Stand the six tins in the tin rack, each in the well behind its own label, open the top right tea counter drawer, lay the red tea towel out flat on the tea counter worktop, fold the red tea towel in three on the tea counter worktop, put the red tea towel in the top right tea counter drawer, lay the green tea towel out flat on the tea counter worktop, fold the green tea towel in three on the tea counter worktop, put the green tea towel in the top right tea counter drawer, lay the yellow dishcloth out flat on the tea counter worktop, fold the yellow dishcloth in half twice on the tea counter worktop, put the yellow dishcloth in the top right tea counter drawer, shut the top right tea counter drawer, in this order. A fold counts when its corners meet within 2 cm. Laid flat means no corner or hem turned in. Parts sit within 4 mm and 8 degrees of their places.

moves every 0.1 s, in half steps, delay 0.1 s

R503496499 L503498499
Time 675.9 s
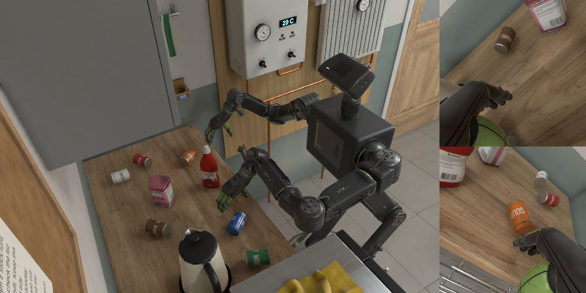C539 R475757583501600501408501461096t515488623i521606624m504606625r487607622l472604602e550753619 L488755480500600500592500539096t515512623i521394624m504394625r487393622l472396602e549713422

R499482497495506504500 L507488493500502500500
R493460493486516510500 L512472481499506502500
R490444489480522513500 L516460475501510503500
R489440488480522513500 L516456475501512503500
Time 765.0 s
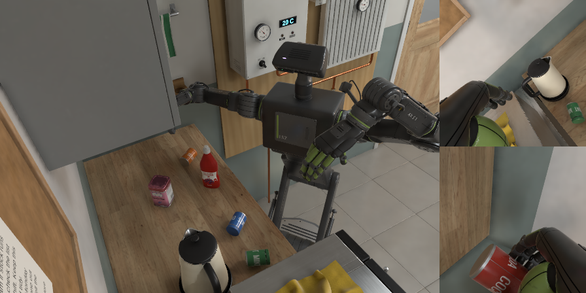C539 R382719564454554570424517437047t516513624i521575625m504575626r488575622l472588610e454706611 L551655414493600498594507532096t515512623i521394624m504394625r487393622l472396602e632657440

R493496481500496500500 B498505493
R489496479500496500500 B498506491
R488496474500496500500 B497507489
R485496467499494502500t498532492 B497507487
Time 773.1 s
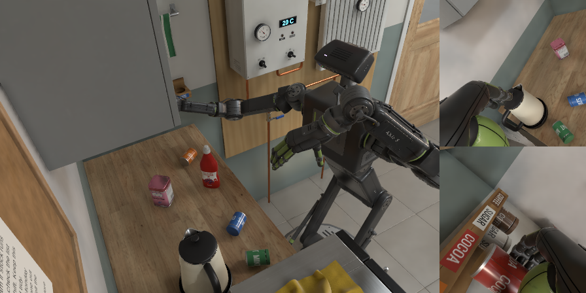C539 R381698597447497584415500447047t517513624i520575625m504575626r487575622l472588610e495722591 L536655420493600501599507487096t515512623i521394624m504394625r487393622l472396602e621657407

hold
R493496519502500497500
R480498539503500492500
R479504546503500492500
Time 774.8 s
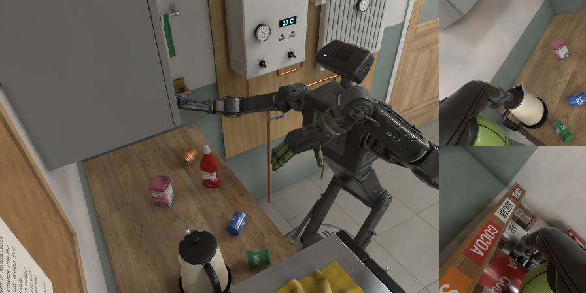C539 R376702606447498585415506447047t515513624i520575625m504575626r487575621l472588610e493719591 L536655419493600501599507487096t515512623i521394624m504394625r487393622l472396602e621657407

R503508499
R503508499
R506506499
R506506499
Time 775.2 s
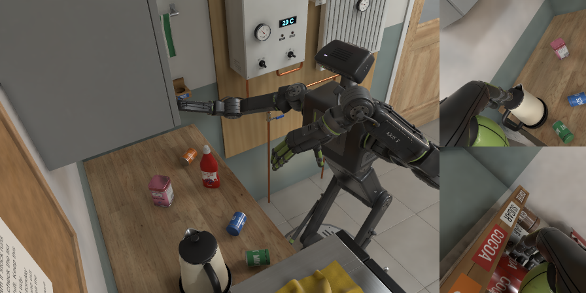C539 R376705606447498585416506447047t515513624i521575625m505575625r487575621l472588610e494720591 L536655419493600501599507487096t515512623i521394624m504394625r487393622l472396602e621657407

R504506500500500500500
R503506499
R503506499
R503508499
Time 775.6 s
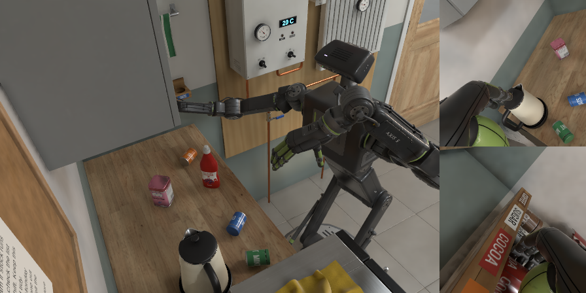C539 R375707607447498585415506447047t515513624i521575625m505575625r487575621l472588610e494720591 L536655420493600501599507487096t515512623i521394624m504394625r487393622l472396602e621657407

hold
R504504498499500497500
R503496499500500500500
R503496499500500500500
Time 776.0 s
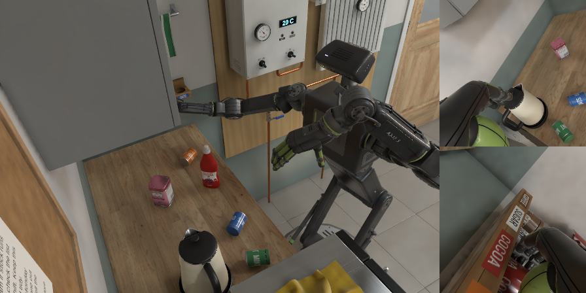C539 R376707606447497585416506447047t515513624i521575625m504575625r487575621l472588610e494720591 L537655419493600501599507487096t515512623i521394624m504394625r487393622l472396602e621657407

hold
hold
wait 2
Rt501521497i500489498m500494499r500498500
Rt500504500i500498500m500499500r500499500
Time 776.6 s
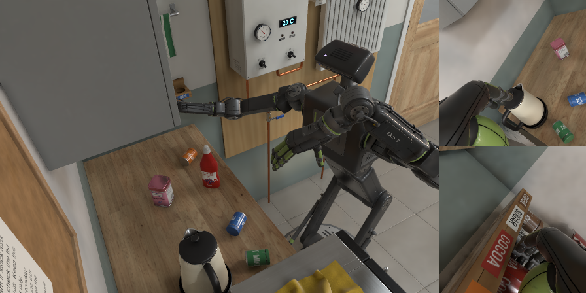C539 R376707606447498584416506447047t515513624i521575625m504575625r487575621l472588610e494720591 L537655419493600501599507487096t515512623i521394624m504394625r487393622l472396602e621657407

Rt500498500i500502500m500502500r500502500l500502499
Rt500497500i500504500m500504500r500504500l500504499
Rt500495500i500508500m500508500r500508500l500507497
Rt500497500m500509500r500507500l500506498
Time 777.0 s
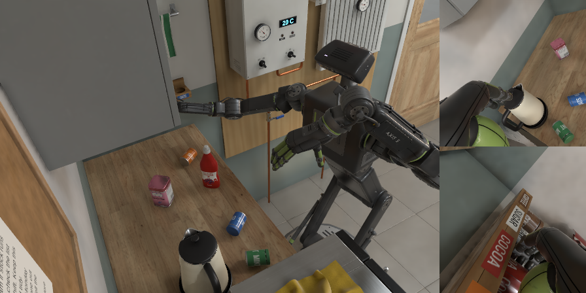C539 R376707606447498585416506447054t515509625i521578626m504577626r487578621l473589609e494721591 L537655420493600501599507487096t515512623i521394624m504394625r487393622l472396602e621657407

Rt500500499m500508500l500502499
Rt500503500i500501500m500506500l500498501
R510496487m500505499l500494501
R528492459l499497501
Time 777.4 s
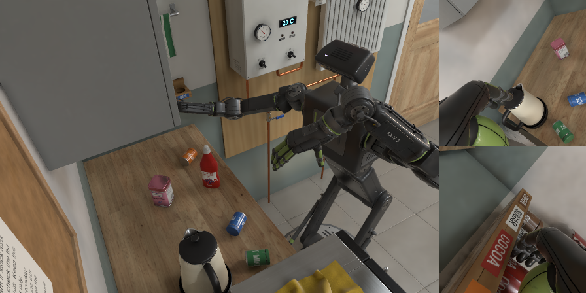C539 R376707606447498584416506447060t515509624i521584626m504584625r487583621l473590609e494721592 L537655419493600501599507487096t515512623i521394624m504394625r487393622l472396602e621657407

R545488436496502500500t500498500i500503500m500505500r500503500l500499500
R555492435487508499500m500501501l500501500
R559500443478514498500t500495500i500505500m500502501r500506500l501502500
R563508452472518496500
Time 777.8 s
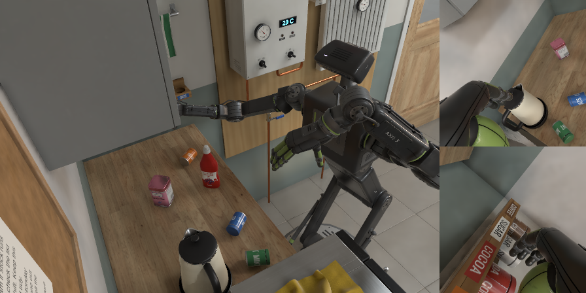C539 R385707594449503586414503449065t515508624i521586626m504589625r487586621l472588609e496727590 L536655419493600501599507487096t515512623i521394624m504394625r487393622l472396602e621657407

R554510466476516497500m500501500l500502499
R531506481487510499500
Rm500499500
hold
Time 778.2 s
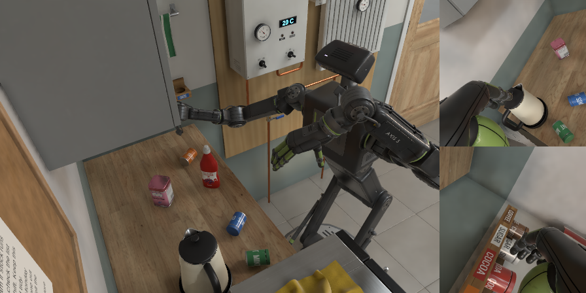C539 R393709587457516589410498457070t515505625i521589626m504590626r487590621l473588610e497730587 L537655419493600501599507487096t515512623i521394624m504394625r487393622l472396602e621657407

Rl499504499
hold
R506498499t500498500i500502500m500502500r500501500l499505498
R516504493490506501500
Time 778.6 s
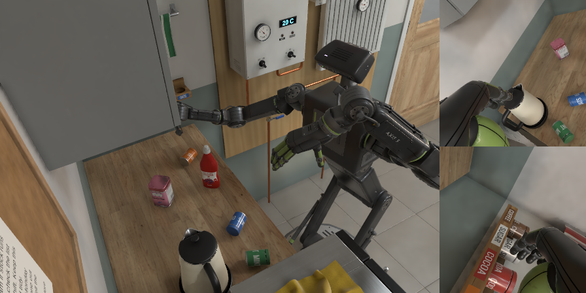C539 R393709588457516589410498457070t515504625i521589626m504589626r487590621l472591609e497730587 L537655419493600501599507487096t515512623i521394624m504394625r487393622l472396602e621657407

R528510485477512500500r500501500
R533516481471516498500r500501500
R529516483471518498500t500499500
R526520485471518498500
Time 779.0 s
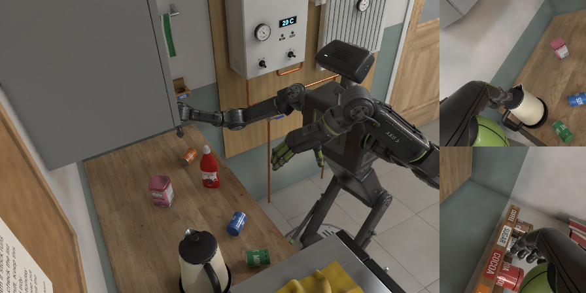C539 R399713585465531588406492466074t515503625i521591626m504591626r487591622l473590609e496732582 L537655419493600501599507487096t515512623i521394624m504394625r487393622l472396602e621657407

R524522489469518497500i500501500m500501500r500501500
R521524492469518497500
R520524494472518496500l499504499
R519524496472518496500
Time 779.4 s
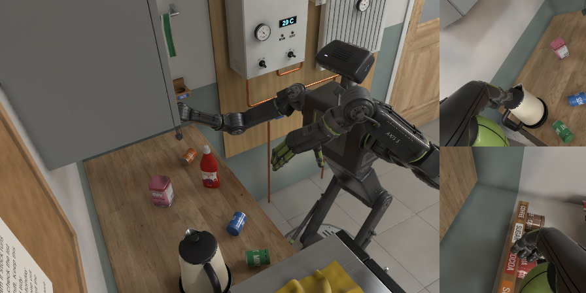C539 R404719582478552583403488481075t515502625i521592626m504592626r487592622l473590609e496733576 L537655419493600501599507487096t515512623i521394624m504394625r487393622l472396602e621657407

R518524494471518498500t500499500i500501500r500501500l500504499
R518526494471516498500
R518528494471516498500m500501500
R519528496469518497500
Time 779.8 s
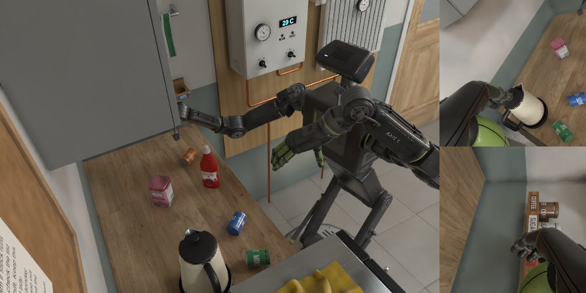C539 R407726581489569572401487497076t515501625i521592626m504592626r487593622l473593608e496734572 L537655419493600501599507487096t515512623i521394624m504394625r487393622l472396602e621657407

R519528496469518497500t500499500
R521528497471518498500
R525530494471518498500
R529528492471518498500
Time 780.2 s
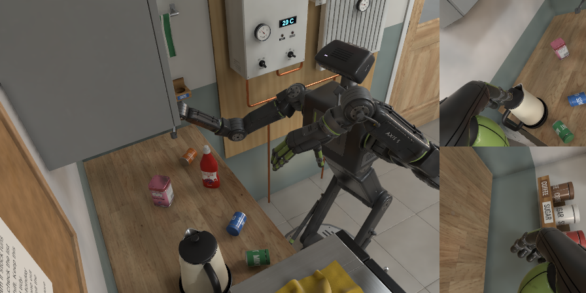C539 R412734579498584555401490513078t515500625i521592626m504593626r487593622l473593608e497736569 L537655419493600501599507487096t515512623i521394624m504394625r487393622l472396602e621657407

R530526490471516498500
R532528490470516495500
R538528488470518495500
R543528484471518498500
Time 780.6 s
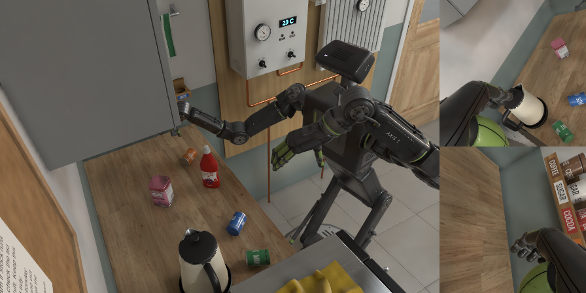C539 R418741576506594534404496527078t515500625i521592626m504593626r487593622l473593608e499740566 L537655419493600501599507487096t515512623i521394624m504394625r487393622l472396602e621657407

R546528484471518498500
R547530482470518495500
R549530481470516495500
R551530482471516498500
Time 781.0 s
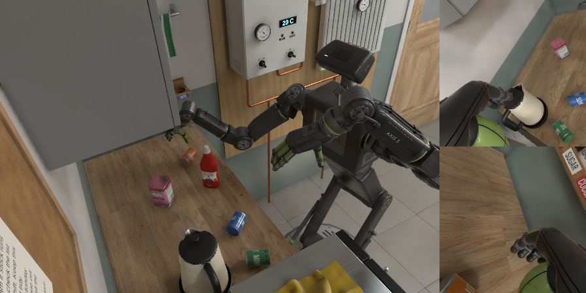C539 R428747571511599511408505539078t515500625i521592626m504593626r487593622l473593608e504746563 L537655419493600501599507487096t515512623i521394624m504394625r487393622l472396602e621657407

R551530482472518496500
R536520487480512497500
R515506495
hold
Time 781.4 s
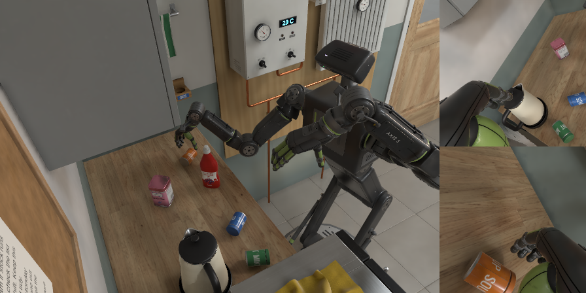C539 R437753567512599493413514547078t515500625i521592626m504593626r487593622l473593608e509751560 L537655419493600501599507487096t515512623i521394624m504394625r487393622l472396602e621657407

hold
hold
hold
hold
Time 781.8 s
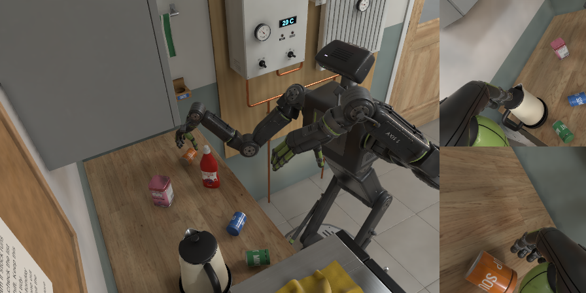C539 R436753567512599494413514546078t515500625i521592626m504593626r487593622l473593608e509751560 L537655419493600501599507487096t515512623i521394624m504394625r487393622l472396602e621657407

R500498500
hold
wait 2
R501514503t500501500
R501532503500502500500t500506500i500498500m500498499
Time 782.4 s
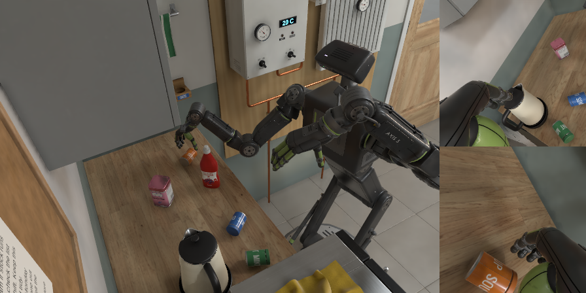C539 R436753567512599494412514546078t515500625i521592626m504593626r487593622l473593608e509752560 L537655419493600501599507487096t515512623i521394624m504394625r487393622l472396602e621657407

R502542501t500504500i500499500m500499499
R501540503500502500500t500510500i500495500m500497499r500499500l499501500
R501538503t500498500i500501500m500501501
R501536503i500501500m500501501
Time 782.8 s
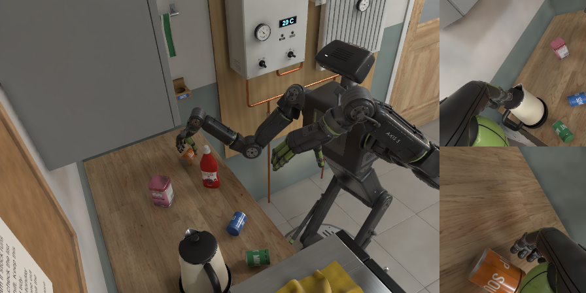C539 R436762568512599493413514548067t515508625i521589626m504590625r487593622l472593608e513755560 L537655419493600501599507487096t515512623i521394624m504394625r487393622l472396602e621657407

R502522501
hold
R502498501
Rt500504500i500497500m500495500r500495500l501496501
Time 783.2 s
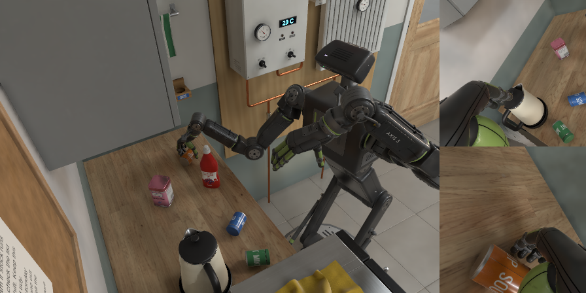C539 R436766568512599493413514548074t515503625i521591626m504592626r487592622l472594608e514756560 L537655419493600501599507487096t515512623i521394624m504394625r487393622l472396602e621657407

hold
Rt500504500i500497500m500495500r500495500l500493501
Rt500504500i500497500m500495500r500495500l500493501
Ri500497500m500495500r500495500l500494500
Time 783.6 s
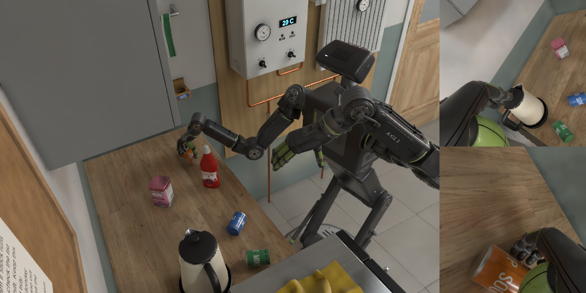C539 R436766568512599493413514548065t515507625i521587626m504586626r487586622l473585609e514756560 L537655419493600501599507487096t515512623i521394624m504394625r487393622l472396602e621657407

Rt500504500i500497500m500495500r500495500l500495500
Rt500503500i500496500m500495500r500495500l500496500
Rt500504500m500494500r500495500l500495500
Rt500504500i500496500m500494500r500495500l500495500
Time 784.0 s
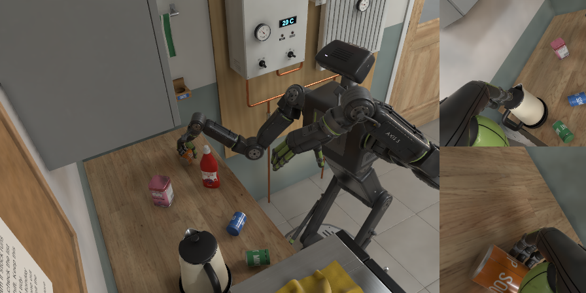C539 R436766568512599493413514548055t515511625i521583626m504579626r487579622l473579609e514756560 L537655419493600501599507487096t515512623i521394624m504394625r487393622l472396602e621657407

Rt500504500i500496500m500494500r500495500l500496500
Rt500499500i500496500m500500499r501500500l500495500
Ri500495500r500501500l500495500
Ri500495500l500495500
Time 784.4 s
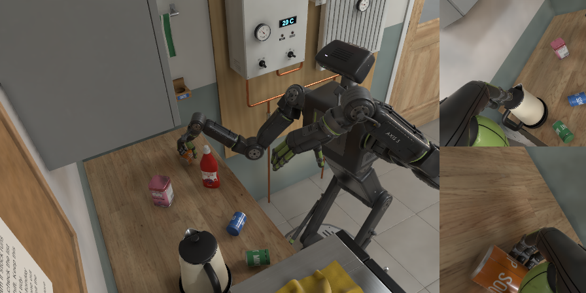C539 R436766568512599493413514548053t515510625i521578626m504577625r488578622l473572609e514756560 L537655419493600501599507487096t515512623i521394624m504394625r487393622l472396602e621657407

Ri500494500l500495500
Rt500506499i500497499m500499500r500499500l500503500
R499494502502500501500t501519497i500492498m500496499r500498500l500504500
R486470515513494501500t502530495i500486497m500493499r501496499
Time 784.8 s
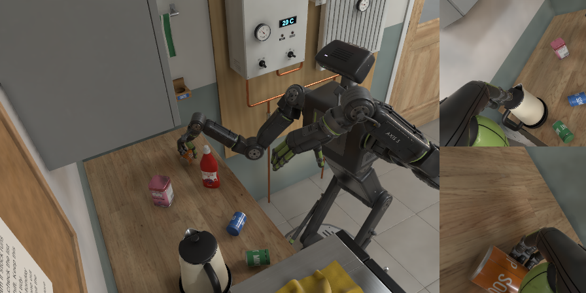C539 R435766568512599494413514548049t515512624i521576625m504577625r487577622l472572609e514756560 L537655419493600501599507487096t515512623i521394624m504394625r487393622l472396602e621657407

R470442529524486503500t502532493i500482496m500492498r501495499
R467432531528482504500t502532493i500480496m500489498l500498500
R468436525531482503500
R469440519531482503500
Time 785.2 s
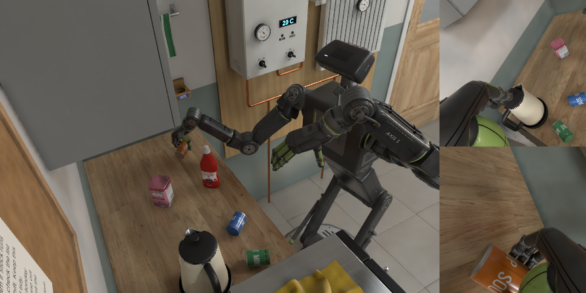C539 R428754574510598515408503539047t516513624i521575625m504576625r488576621l472572609e507750565 L537655419493600501599507487096t515512623i521394624m504394625r487393622l472396602e621657407

R468444513530482505500t502533492m500491498
R468446510530482505500
R469448509532482506500
R471450508532482506500
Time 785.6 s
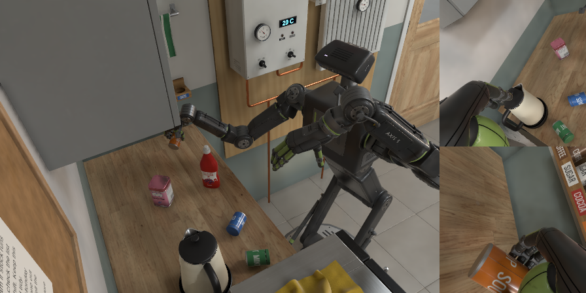C539 R421743578504592539404493526047t516513624i521575626m504576625r488576621l472571609e502743568 L537655419493600501599507487096t515512623i521394624m504394625r487393622l472396602e621657407

R470454507530482505500
R471454508530482505500
R474454507531482503500
R479454508531482503500
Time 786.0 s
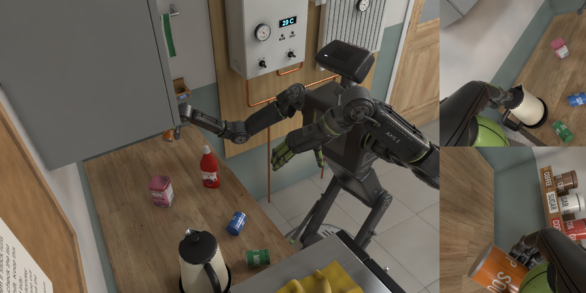C539 R414733580495580559401487510047t516513624i521575626m504576625r488576621l472571609e498738571 L537655419493600501599507487096t515512623i521394624m504394625r487393622l472396602e621657407

R482454510530482505500
R484454514530482505500
R488454516530482505500
R490454515530482505500t500533492
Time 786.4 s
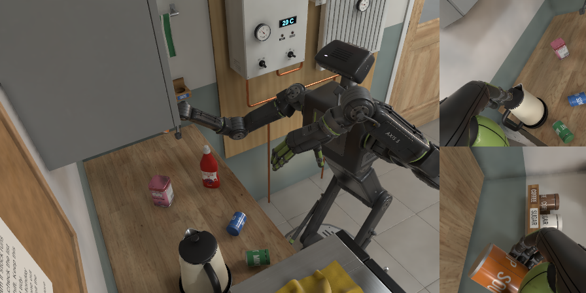C539 R409723583485565575402484493047t516513624i522575626m504576625r488576621l472571609e497736575 L537655419493600501599507487096t515512623i521394624m504394625r487393622l472396602e621657407

R493452515530482505500e499488535
R495450516531482503500
R495450516531482503500
R495452516530482505500
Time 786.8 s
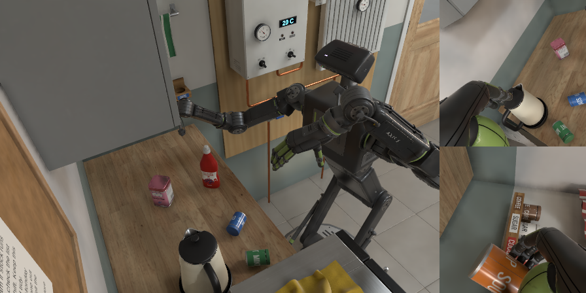C539 R406713587472545585404486476047t516513624i522575626m504576625r488576621l472571609e497733583 L537655419493600501599507487096t515512623i521394624m504394625r487393622l472396602e621657407

R495452516530482505500
R494456520530482505500
R494462525532484506500
R493470531531484503500
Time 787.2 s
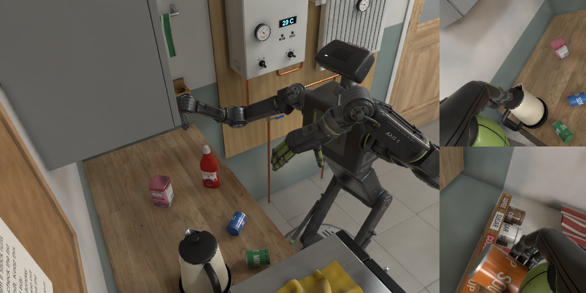C539 R404703591460524588408490461047t516513624i522575626m504576625r488576621l472571609e499731592 L537655419493600501599507487096t515512623i521394624m504394625r487393622l472396602e621657407

R489476540531482503500
R481482561530482505500
R477488575528484504500
R483492553518490502500
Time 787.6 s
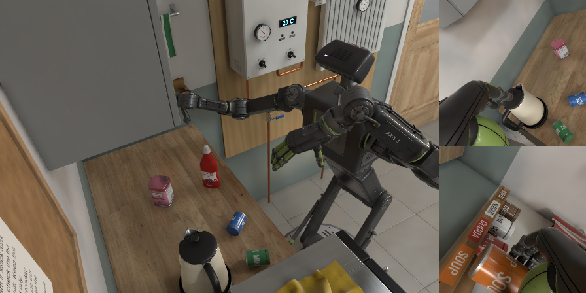C539 R399699603449503586414499449047t516513624i522575626m504576625r488576621l472571609e504727606 L537655419493600501599507487096t515512623i521394624m504394625r487393622l472396602e621657407

R496494518506496501500t500533492i499480495m501490497r500497500
hold
hold
hold
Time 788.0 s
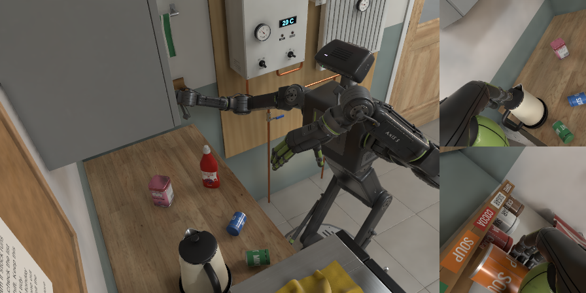C539 R398699605447500585415500447047t516513624i521575626m505576625r488576622l472571609e505727608 L536655419493600501599507487096t515512623i521394624m504394625r487393622l472396602e621657407

hold
R505496503
R508496503
hold
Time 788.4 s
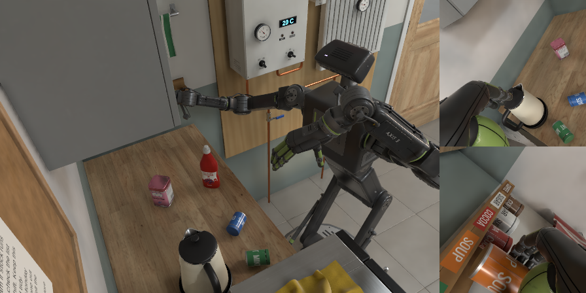C539 R398699606447500585415500447047t516513624i521575626m505576625r488576622l472571609e505727608 L536655420493600501599507487096t515512623i521394624m504394625r487393622l472396602e621657407

hold
R503496499
hold
R496496507
R486494519499500497500
